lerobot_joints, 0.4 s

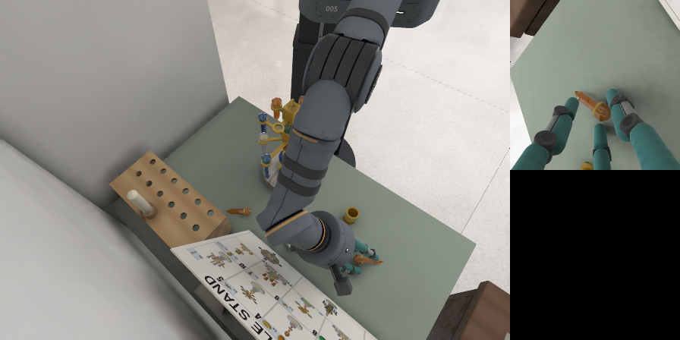R joints -30 47 94 48 17 73 49, 603 126 25, -10 60 -80, 92 -26 -31, 42. Torso joints 879. Base. Camera 792 -32 706, -48 -17 -86, -21 97 -7
{"j1.pos": -30.3, "j2.pos": 46.9, "j3.pos": 93.7, "j4.pos": 48.3, "j5.pos": 17.4, "j6.pos": 73.3, "j7.pos": 48.7, "grip.pos": 33, "t1.pos": 879.0, "forward.pos": 0.0, "left.pos": 0.0, "turn_left.pos": 0.0}

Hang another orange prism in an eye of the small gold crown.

{"j1.pos": -30.4, "j2.pos": 46.8, "j3.pos": 94.0, "j4.pos": 48.2, "j5.pos": 17.6, "j6.pos": 73.1, "j7.pos": 48.7, "grip.pos": 24, "t1.pos": 879.0, "forward.pos": 0.0, "left.pos": 0.0, "turn_left.pos": 0.0}
